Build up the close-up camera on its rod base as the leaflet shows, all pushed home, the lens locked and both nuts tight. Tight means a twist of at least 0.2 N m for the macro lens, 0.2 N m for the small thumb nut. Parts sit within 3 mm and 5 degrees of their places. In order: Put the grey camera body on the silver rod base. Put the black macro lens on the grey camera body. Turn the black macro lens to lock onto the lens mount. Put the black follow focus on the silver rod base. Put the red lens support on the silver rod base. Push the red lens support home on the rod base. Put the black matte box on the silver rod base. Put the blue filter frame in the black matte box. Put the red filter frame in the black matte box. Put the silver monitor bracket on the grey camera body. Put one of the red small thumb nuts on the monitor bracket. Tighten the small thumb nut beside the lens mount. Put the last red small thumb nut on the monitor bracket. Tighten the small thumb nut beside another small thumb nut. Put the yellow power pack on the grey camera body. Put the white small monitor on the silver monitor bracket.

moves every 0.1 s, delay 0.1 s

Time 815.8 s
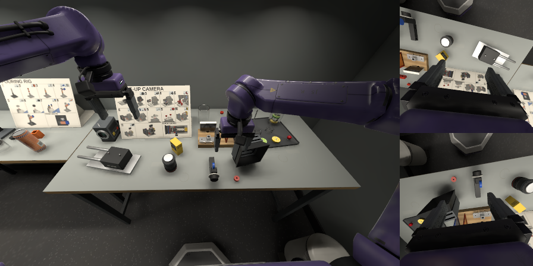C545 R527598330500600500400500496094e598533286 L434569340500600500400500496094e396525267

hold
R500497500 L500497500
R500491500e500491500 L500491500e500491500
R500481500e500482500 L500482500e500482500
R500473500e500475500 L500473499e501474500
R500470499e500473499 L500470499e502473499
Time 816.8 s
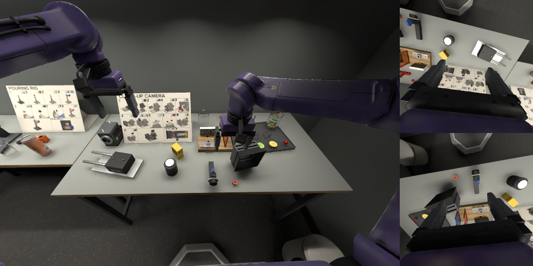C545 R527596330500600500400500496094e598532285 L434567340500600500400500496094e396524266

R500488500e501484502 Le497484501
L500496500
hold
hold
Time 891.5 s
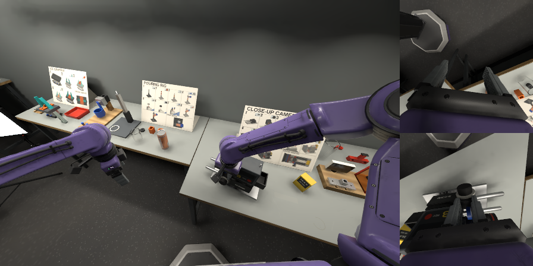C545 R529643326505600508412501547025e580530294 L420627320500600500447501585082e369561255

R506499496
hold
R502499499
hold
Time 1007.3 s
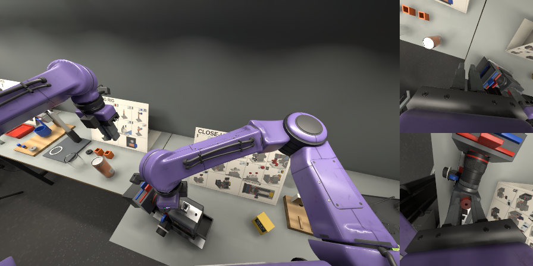C545 R479619290500600500497500600024e560561312 L420591337500600500599500487012e377551267

R500500500500548500500e500476494
R500500500500565499500
R500500500500567499500
R500500500500568500500e497466487
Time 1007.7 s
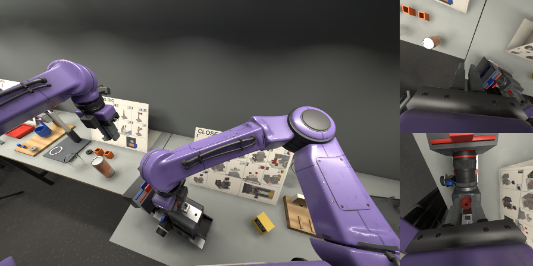C545 R479619290500600500543500590024e560554310 L420591337500600500599500487012e376551267

R500500500500568500500
R500500499500568500500
R500500499500567500500e493467481
R500500499501567499500
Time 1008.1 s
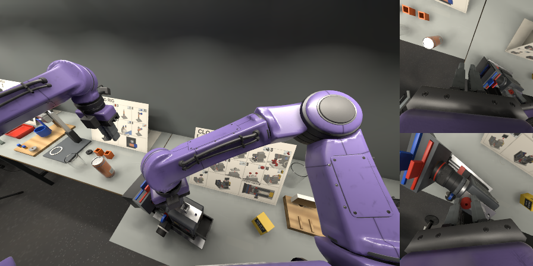C545 R479619290500600499596500527024e558541305 L420591337500600500599500487012e376551266

R500500499500567499500e490469477
R500500499500568500500
R500500499500568500500e488471473
R500500499500568499500
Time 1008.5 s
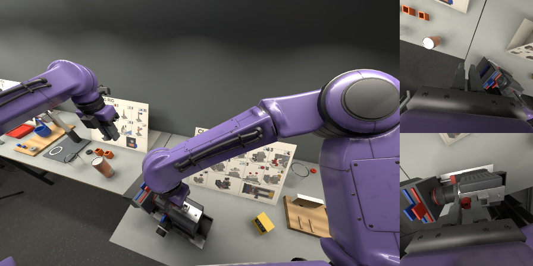C545 R479619290500600500584500446024e555529296 L420591337500600500599500487012e376551266

R500500499500568499500
R500500499501568499500e482475466
R499500499501568500500
R499500499501567500500
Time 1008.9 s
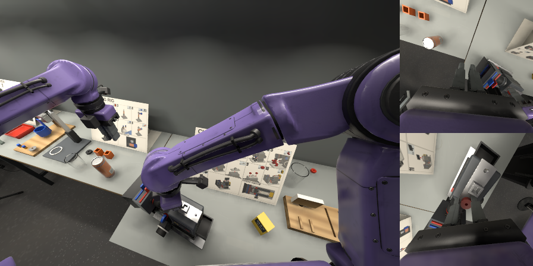C545 R479619290500600500513500401024e550519285 L420591337500600500599500487012e376551266

R499500499500567500500e483485470
R499500499500568500500e489492481
R499500500501568500500e494497491
R500500500500568500500e498499497
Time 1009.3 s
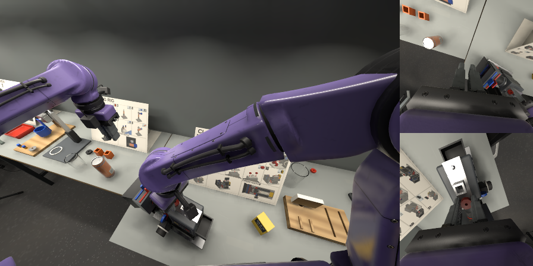C545 R479619290500600500434500425024e544513274 L420591337500600500599500487012e376551267

R500500500500567500500e498500499
R499500500500568500500e500501502
R499500500500564500500e501502504
R500500500500544500500e501502504
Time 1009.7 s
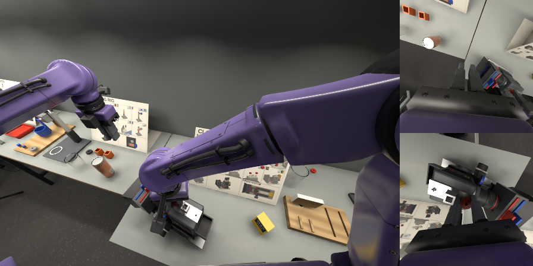C545 R479619290500600500400500500024e543513273 L420591337500600500599500487012e377551267

R500500500500521500500
hold
hold
hold
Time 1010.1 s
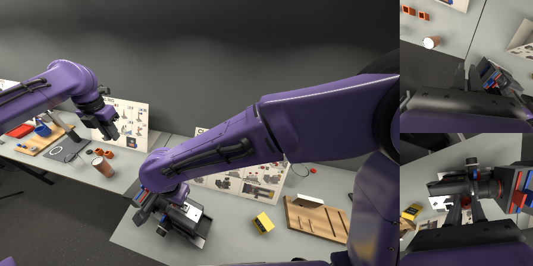C545 R479619290500600500408500538024e544513274 L420591337500600500599500487012e377551267

R500500500500501500510
R500500500500501500504
hold
hold
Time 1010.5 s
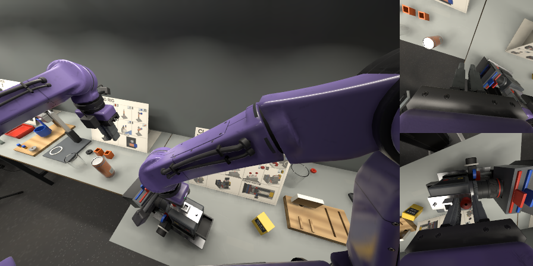C545 R479619290500600500408500539028e544513274 L420591337500600500599500487012e377551266

R500495499
R500485500
R500481500500487500504e514499505
R501485500500464500500e518507519
R501493500500444500500e519515531
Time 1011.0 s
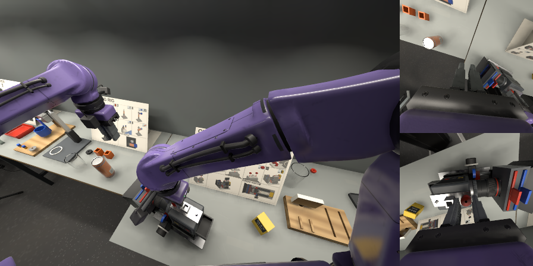C545 R479615290500600500407500536030e546513274 L420591337500600500599500487012e377551267

R501498501500435500500e518521535
R500500501500433500500
R500500500500432500500e514527535
R500500500500432500500
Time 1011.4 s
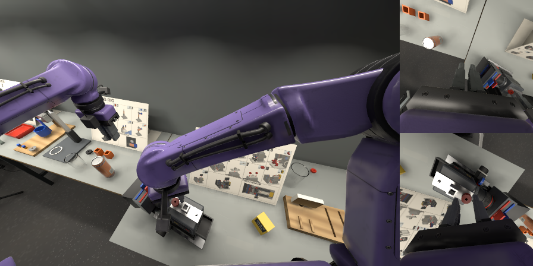C545 R479614290500600500407500462032e553519285 L420591337500600500599500487012e376551266

R500500500500432500500e511531532
R500500500500433500500
R500500500500433500500e508534527
R500501500500432500500
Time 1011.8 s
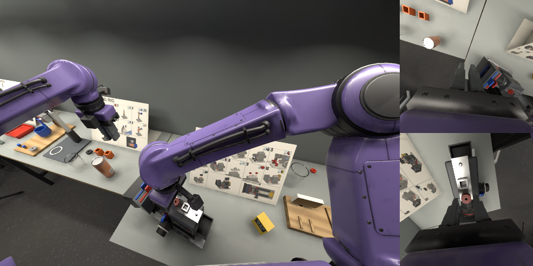C545 R479614290500600500468500405032e558530297 L420591337500600500599500487012e377551267

R500501500500432500500e506536523
R500500500500432500500
R500500500500433500500e503536518
R500500500500433500500
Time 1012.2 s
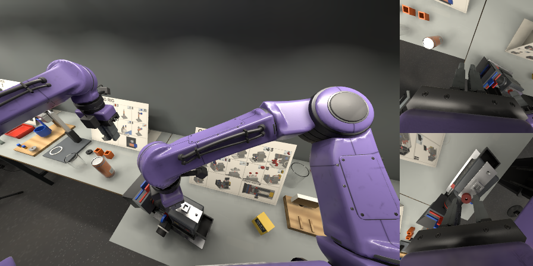C545 R479614290500600499551500414032e560542305 L420591337500600500599500487012e377551266

R500500500500433500500e500536514
R500500500500432500500
R500500499500432500500e498537511
R500501500500432500500
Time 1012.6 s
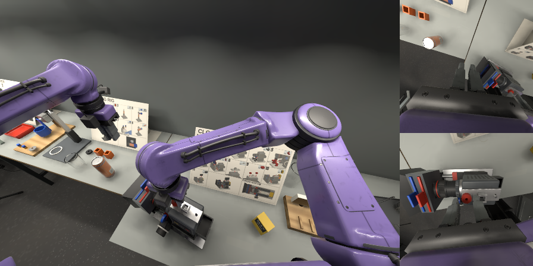C545 R479613290500600499598499481032e560554310 L420591337500600500599500487012e377551266

R500501500500432500500e496536507
R500500500500432500500e495535505
R500500499500432500500
R500500499500433500500e494535503
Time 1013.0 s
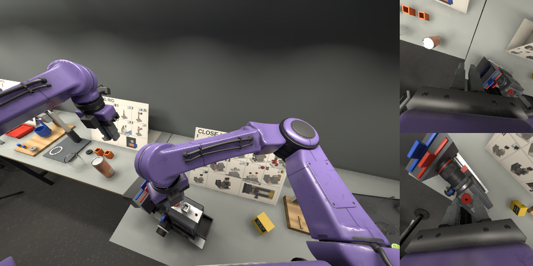C545 R479614290501600500578500562032e559568313 L420591337500600500599500487012e377551266

R500501499500433500500
R500504500500445500500
R500511500500468500500e496528498
R501515500500488500500e499522498
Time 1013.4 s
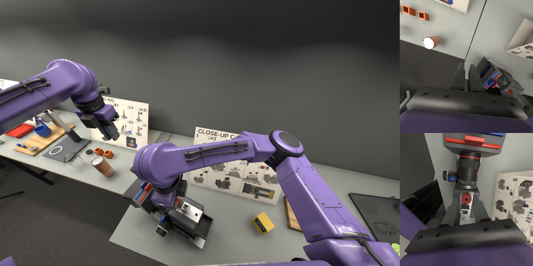C545 R479614290501600500509500600032e557579313 L420591337500600500599500487012e377551266

R501515499e500517498
R501510500500500500500e501508499
hold
hold
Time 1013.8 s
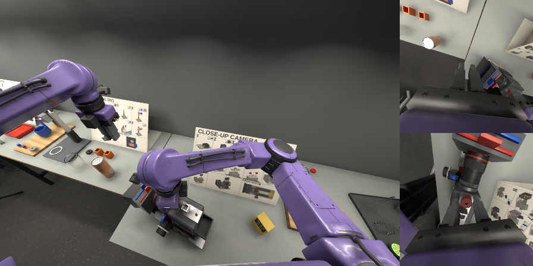C545 R479619290501600500498500600032e557586313 L420591337500600500599500487012e377551266

hold
R500500500500500500467
hold
hold
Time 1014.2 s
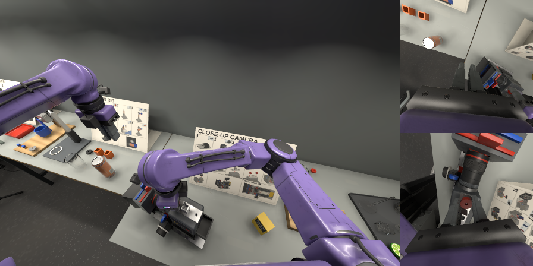C545 R479619290501600500498500600024e557586313 L420591337500600500599500487012e377551267

hold
R500500500500504500500
R500500500500524500500
R500500500500546500500e504479502
R500500500500562500500
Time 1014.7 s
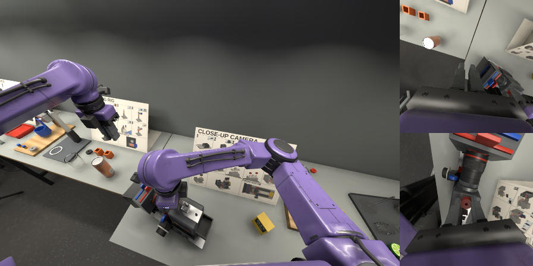C545 R479619290501600500507500600023e557585313 L420591337500600500599500487012e377551267

R500500500500567500500e506468501
R500500500501568500500
R500500500501568500500e503465498
R500500499501567500500
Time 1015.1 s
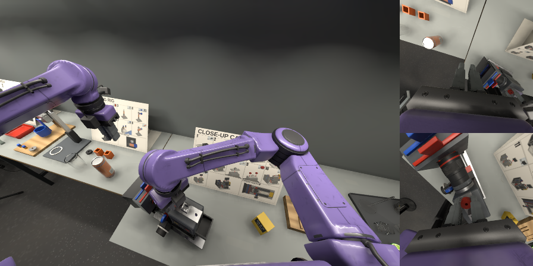C545 R479619290500600499576500565023e559573313 L420591337500600500599500487012e376551267

R500500499500567500500e501467495
R500500499500568500500e501467494
R500500499500568499500
R500500499500568499500e498466491
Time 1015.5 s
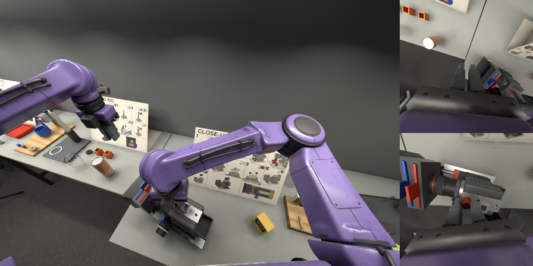C545 R479619290500600500599500485023e560561312 L420591337500600500599500487012e376551266

R500500499500568499500
R500500499500568500500e496467487
R500500499500568500500e495467485
R500500499500568499500
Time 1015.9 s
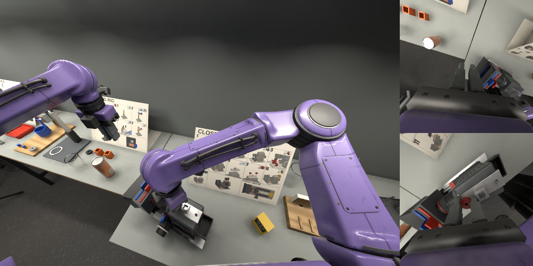C545 R479619290500600500553500415023e559548308 L420591337500600500599500487012e376551266

R500500499500568499500e492467482
R500500499500568500500
R500500499500568500500e491469478
R500500499500567500500
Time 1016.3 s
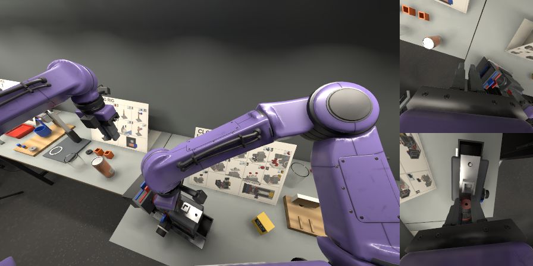C545 R479619290500600500471500404023e557536301 L420591337500600500599500487012e376551266

R500500499500567499500e487471474
R500500499500568499500
R500500499500568500500e485473470
R500500499501568500500
